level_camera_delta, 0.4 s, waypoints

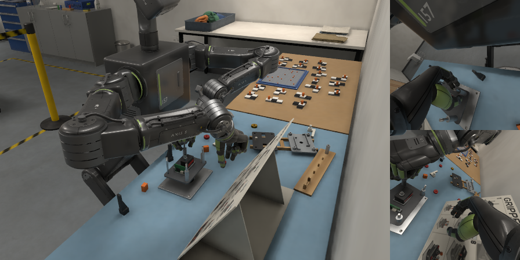R 86 515 720, 0 100 0, 54 0 84, 31, tips 15 24 125, 24 70 125, 6 69 125, -10 40 66, -21 39 59. L -46 566 885, -1 100 -2, 93 2 36, 23, tips 15 -28 124, 24 -65 125, 6 -66 125, -10 -41 64, -22 -40 58. Base. Camera 673, -1 50 87, 100 2 0

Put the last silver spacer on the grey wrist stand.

R500500500500500500501t500500500i500500500m500500500r500500500l500500500 L516451502500496500503t500502500i500498500m500498501r500500502l501500501 B500500500
